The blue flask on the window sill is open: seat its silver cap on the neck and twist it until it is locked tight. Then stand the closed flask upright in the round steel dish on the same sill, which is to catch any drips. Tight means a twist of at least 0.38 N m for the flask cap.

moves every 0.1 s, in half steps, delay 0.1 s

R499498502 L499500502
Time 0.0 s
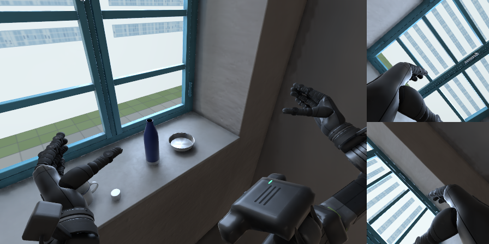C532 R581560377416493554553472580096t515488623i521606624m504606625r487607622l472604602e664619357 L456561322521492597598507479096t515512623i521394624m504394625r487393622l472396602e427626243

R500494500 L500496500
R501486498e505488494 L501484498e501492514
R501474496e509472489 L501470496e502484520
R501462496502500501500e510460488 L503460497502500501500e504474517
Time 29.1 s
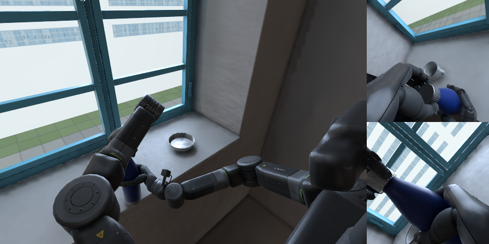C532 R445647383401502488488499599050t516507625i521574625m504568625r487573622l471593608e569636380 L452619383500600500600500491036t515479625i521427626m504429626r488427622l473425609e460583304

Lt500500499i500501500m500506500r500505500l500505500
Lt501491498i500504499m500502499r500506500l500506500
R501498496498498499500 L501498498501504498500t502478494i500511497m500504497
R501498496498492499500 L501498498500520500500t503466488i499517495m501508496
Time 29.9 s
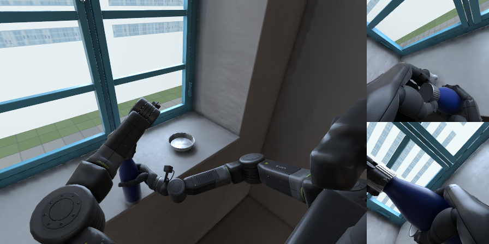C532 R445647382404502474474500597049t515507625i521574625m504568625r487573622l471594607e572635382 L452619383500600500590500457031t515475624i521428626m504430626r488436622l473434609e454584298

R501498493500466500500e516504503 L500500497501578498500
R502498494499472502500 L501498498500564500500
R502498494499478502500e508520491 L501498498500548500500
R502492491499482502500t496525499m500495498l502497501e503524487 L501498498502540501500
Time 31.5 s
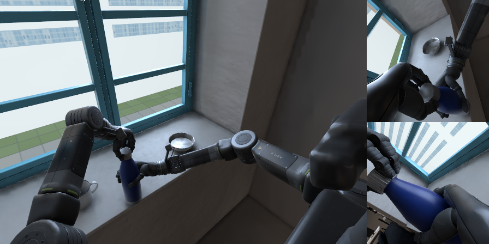C532 R448647378442502419419500558050t514506625i521574625m504568625r487573622l472594607e563613387 L452619383501600500453500412030t519475624i520428626m504432625r488436622l473434609e446594289

R502498491498482499500 L503498497500538500500
L503498497500524500500t494469489
hold
L505498497t491469488i501521494
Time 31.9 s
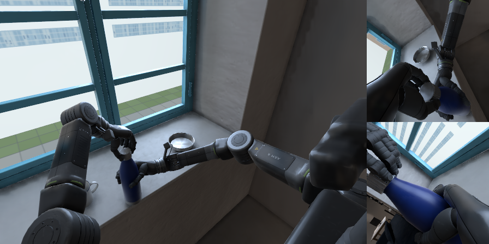C532 R448647377448502414414500552050t513506625i521574625m504569625r487573622l472595607e559612385 L451619383501600500436501423029t522474624i520428626m503433625r488436622l473434609e450593294

hold
R502498494497494500500t498525499m501495499l500498501 L505498497500504500500
R504498495497488500500 L504498498502518501500t490469488
R504498495499484502500 L504498498499528502500
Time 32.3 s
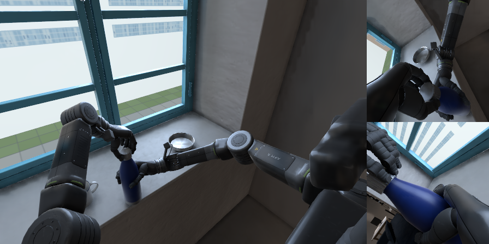C532 R448647377450502414414501550050t513506625i521574625m504569625r487573622l472595607e558612385 L452619383501600500435501424029t522474624i522428626m503433625r488436622l473434609e450593294

L504498498499522502500t488469488
R504498495498492499500
Rt499525499r501494499
Lt487469488
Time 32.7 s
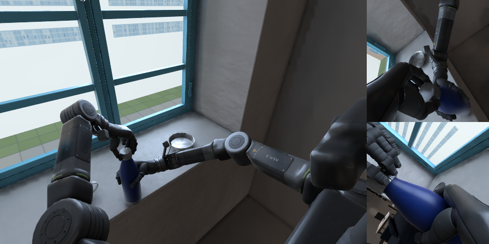C532 R448647377454502411411501546050t513506625i521574625m505568625r487573622l472596607e556612383 L452619383501600500427501432029t522474624i522428626m503433625r488436622l473434609e453591298

Lt490478493i500515497m501506498
Lt496494498i500504499m500502499
Lt500501500i500499500m500499500r500499500l500499500
Lt500501500i500499500m500498500r500498500l500498500
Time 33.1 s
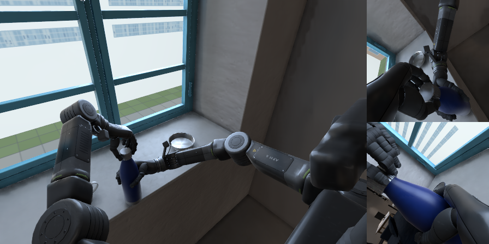C532 R449647377454502411411501546049t514507625i521574625m505568625r488573622l472596607e556612383 L452619383501600500427501432031t522476624i522428626m502432625r488436622l473434609e453591298

Lt499501500i500498500m501498500r500497500l500497500
Rt500525499 Lt499501500i500497500m501498500r500497500l500497500
Lt498506500i500494500m501494500r500492500l500492500
Lt495507500i500496500m501493500r500490500l500490500
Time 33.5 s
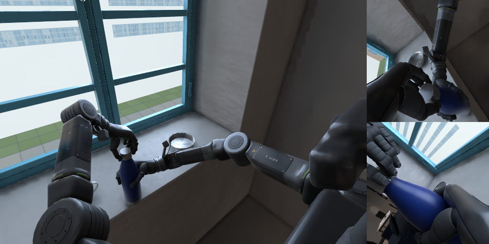C532 R449647377455502411411501545049t514507625i521574625m505568625r488573622l472596607e555612383 L452619383500600500426500433036t522478624i522425626m503429625r488432622l472430609e453591298

Lt494505500i499500500m501495500
Lt495501500m500499500
L501492496t497502500i500499500m500497500r500496500l500496500
L501470496t499508500i500492500m500492500r500491500l500491500
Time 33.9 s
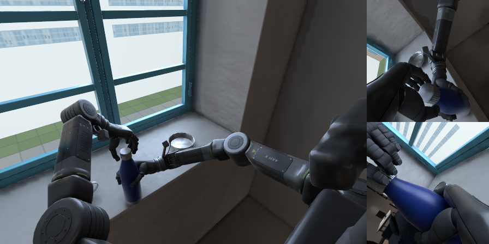C532 R449647377455502411411501545049t514507625i521574625m505568625r488573622l472596607e555612383 L452619383500600500426500433045t516484624i521423626m504423625r488423622l472421609e453591298

Rt501525499 L501448496t500512500i500488500m500488500r500488500l500488499
L498434490506494499500e496466492
R504494498499500502500 L493436484508484499500t500505500e476478467
R509480511497504500500 L485460472514476499500e450508438
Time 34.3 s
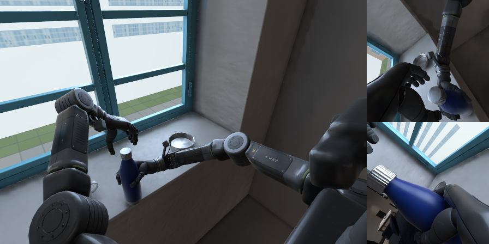C532 R449647377455502411411500545049t514507625i521574625m505568625r488573622l472596607e555612383 L451609382500600502428502430068t515495624i521412626m504411625r488411622l472408608e454586298

R521464528498510499500 L483484465520470498500
R532450553500516500500 L484498463520468498500
R540446567502520501500 L485496464520468498500
R548458579502524501500 L487498466520468498500
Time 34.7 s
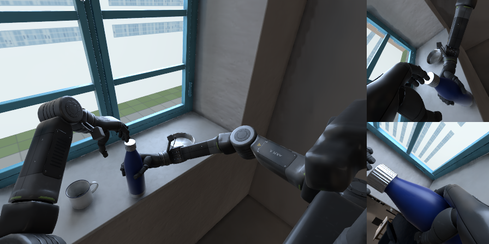C532 R453641385448501415415501552049t515507625i521574625m505568625r488573622l471595607e562608388 L447605376499599515445513417070t515496624i521411626m504411625r488410622l472408608e442590282

R553468586500528500500 L486498467521468497500
R553478589500528500500e559488520 L484498466521468497500
R553478589502528501500e551490517 L483498465520468498500
R552480588502528501500e549492513 L484498466520468498500
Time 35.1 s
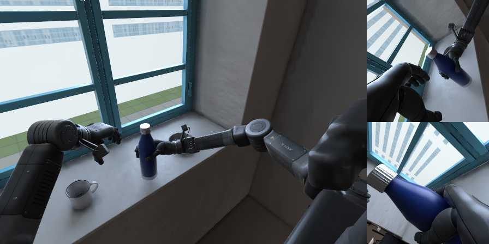C532 R463636405432501427427501568049t515507625i521574625m505568625r488573622l471595607e576605394 L443605370495595530467527410070t515496624i521411626m504411625r488410622l472408608e435597265

R552480588500528500500e545498512 L484500466518468497500
R550480586500528500500e543498507 L484498466518468497500
R552482588501530498500e538498508 L484498466520468498500
R552484588501530498500e535500505 L484500466520468498500
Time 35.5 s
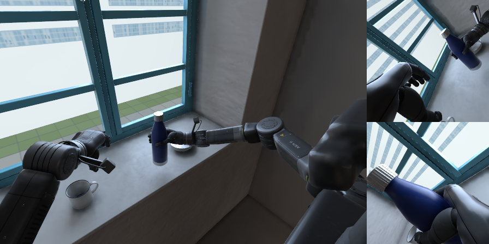C532 R473633424418500443443500582049t515507625i521574625m505568625r488573622l471595607e587604396 L439605363488590541489540409070t515496624i521411626m504411625r488410622l472408608e432600251

R552486588500528500500e526502503 L484498466520468498500
R550490586500528500500e520504501 L484498469520468498500
R551492589501530498500e517508501 L484498469520468498500
R551494589501530498500e513512500 L484498469517470498500
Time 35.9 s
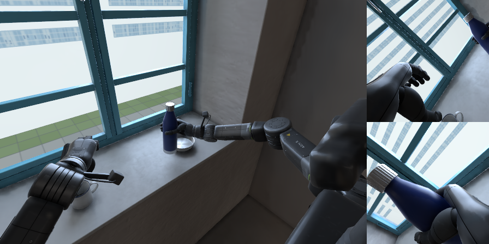C532 R483631445408501462462500592049t515507625i521574625m505568625r488573622l471595607e594604397 L435605357479584550511553416070t515496624i521411626m504411625r488410622l472408608e432603241

R552498588500528500500e503512500 L486500470515472497500
R550500584500528500500e494512501 L489498475514476499500
R544502576500526500500e488512498 L491498482510482501500
R532504558501522498500e484512500
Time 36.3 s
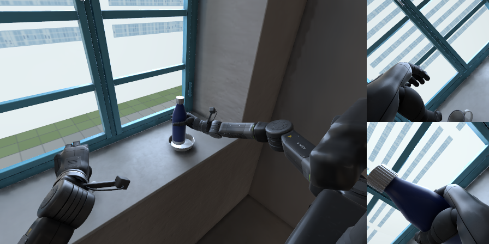C532 R494632465402500482482500598049t515507625i521574625m505568625r488573622l471595607e596606397 L432604352470578554527562426070t515496624i521411626m504411625r488410622l472408608e433607235

R520500538501514498500m499496498r500494498l502497501 L499498494503498500500
R512496517500508500500
L501498496500500500500
Rl500499500
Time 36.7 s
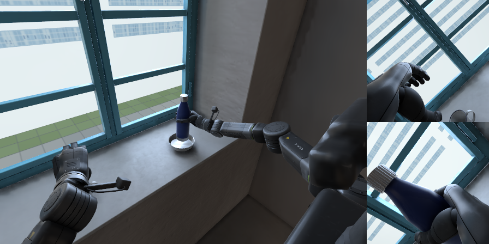C532 R498633473400500490490500600049t514507625i521574625m504568625r487573622l473594607e594608396 L431604352468577555529563428070t515496624i521411626m504411625r488410622l472408608e433608234

hold
Rl500493502
hold
R498494496
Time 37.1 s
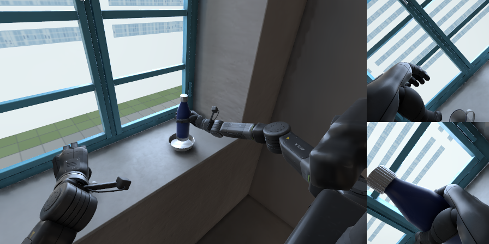C532 R498633473400500491491500600049t514508625i520575625m504568625r487573621l472591608e594609396 L431605352468578555529563428070t515496624i521411626m504411625r488410622l472408608e433608235

R497494495
hold
hold
hold
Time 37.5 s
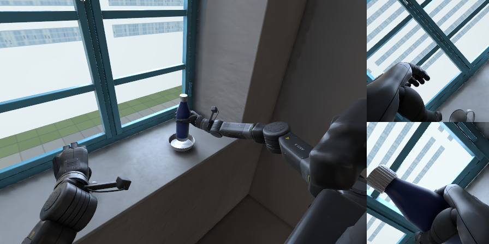C532 R497633473400500491491500600049t514508625i520575625m504568625r487573621l472590608e594609396 L431605352468578555529563428070t515496624i521411626m504411625r488410622l472408608e433608235

R499510494500500497500
R499528494
R497540495503500497500
R497538497
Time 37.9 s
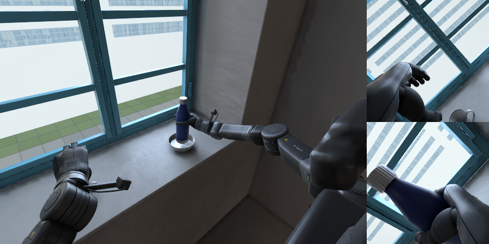C532 R497638472400501491491500600049t514507625i520575625m504568625r487573621l472590608e593610396 L431604352468577555529563428070t515496624i521411626m504411625r488410622l472408608e433608235

R498530496t502524499i501486498m501495498l499498501
R501518496
R501504496
hold
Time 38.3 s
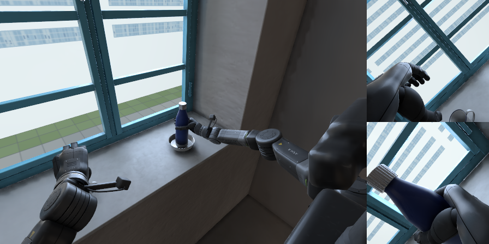C532 R497644472400501491491499600049t515507625i521574625m504568625r487573621l472591608e588615394 L431605352468578555529563428070t515496624i521411626m504411625r488410622l472408608e433608235

hold
hold
R501500498t500518500i500489499m500497499r500496499l500498501
Rt500506501i500496500m500499500r500499500l500499500
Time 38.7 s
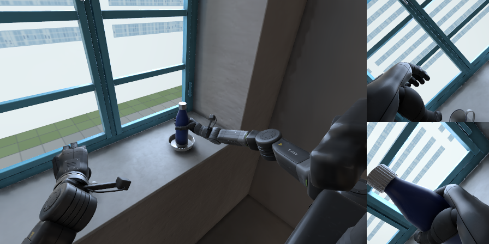C532 R496644472400501491491499600049t516507625i521574625m504568625r487573621l472591608e588616394 L431605351468577555529563428070t515496624i521411626m504411625r488410622l472408608e433608235

Rt499500500i500501500m500501500r500501500l500499500
R501498496t499500500i500501500r500502500l500499500
Rt499502500i500502500m500502500r500502500l500501500
Rt499502501i500503500m500503500r500503500l500502499
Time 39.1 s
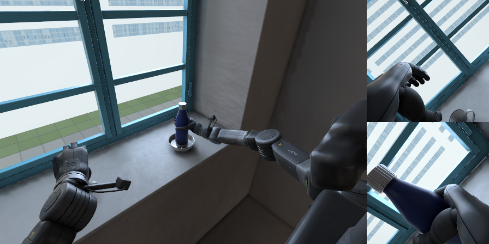C532 R497644472400502491491498600056t516501625i521576625m504569625r487574622l472593608e587616394 L431605351468578555529563428070t515496624i521411626m504411625r488410622l472408608e433608235

Rt499498501i500507500m500508500r500507500l500503499
Rt499491500i500516500m500516500r500516500l500507497
Rt500486497i500519500m500523500r500517500l499511494
Rt500488496m500519500r500515500l499509495
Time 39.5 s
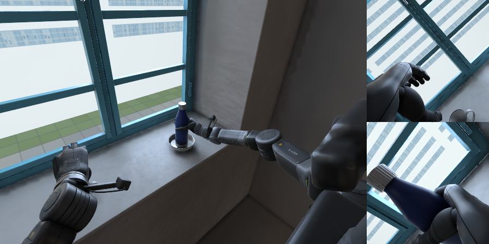C532 R497644472400502491491499600077t515493625i521589626m504582626r487587622l472599605e588616394 L431605351468577555529563428070t515496624i521411626m504411625r488410622l472408608e433608235

Rt500492497m500512500r500509500l500504498
Rt500497499l499500500
R504496498t500502501i500503500m500505500r500505500l499500500
R521494499i500505500m500508500r500507500l500501499
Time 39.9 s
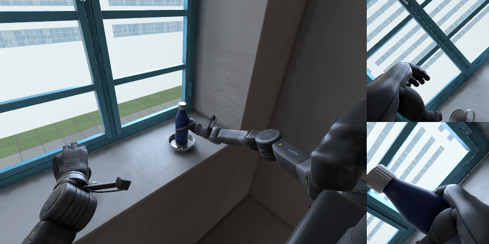C532 R496644472400502491491499600096t515484621i521598625m504598626r487599622l472603603e588616394 L431605352468578555529563428070t515496624i521411626m504411625r488410622l472408608e433608235

R541492501t500503501r500507500 L503496497
R560490503i500504499
R573488503l500501500
R580484504
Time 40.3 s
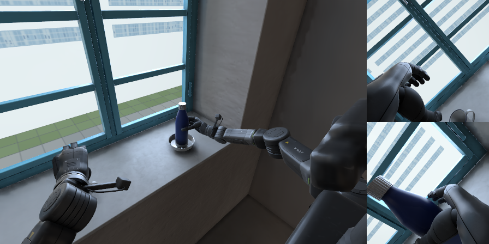C532 R506643473400502491491499600096t515487623i521605625m504606626r487607622l472604602e595614395 L431604351468577555529563428070t515496624i521411626m504411625r488410622l472408608e433608235

R578478500501500496500
R572464492502498486500
R565452484502498478500e582432495
R549456481503500481500
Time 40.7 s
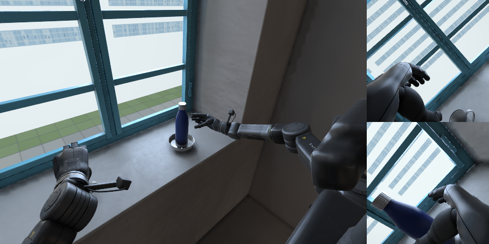C532 R522638473401508491491499600096t515487623i521606624m504606626r487607622l472605602e611607395 L431604352468577555529563428070t515496624i521411626m504411625r488410622l472408608e433608235

R534468484502500486500
R516482490
hold
hold
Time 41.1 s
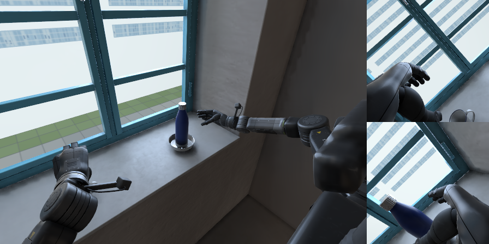C532 R528633470402517491491500600096t515487623i521606624m504606626r487607622l472605602e622599394 L431604351468577555529563428070t515496624i521411626m504411625r488410622l472408608e433608235

hold
hold
hold
hold
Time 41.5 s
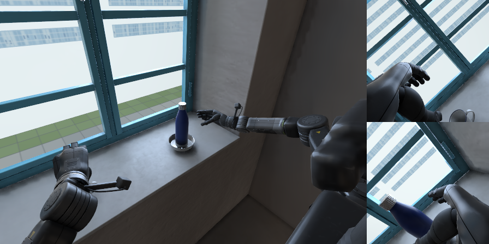C532 R528633471402517491491499600096t515487623i521606624m504606626r487607622l472605602e622598394 L431604352468578555529563428070t515496624i521411626m504411625r488410622l472408608e433608235

hold
hold
hold
hold
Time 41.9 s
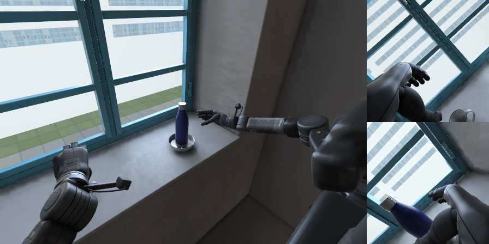C532 R528633471402517491491499600096t515487623i521606624m504606626r487607622l472605602e622598394 L431604351468578555529563428070t515496624i521411626m504411625r488410622l472408608e433608235

hold
hold
hold
hold
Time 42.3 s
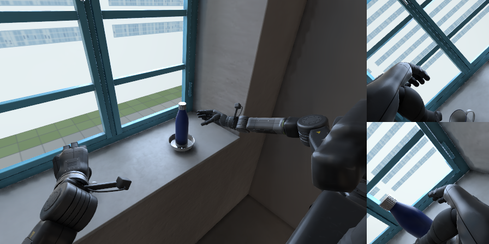C532 R528633471402517491491499600096t515487623i521606624m504606626r487607622l472605602e622598394 L431604351468578555529563428070t515496624i521411626m504411625r488410622l472408608e433608235

done
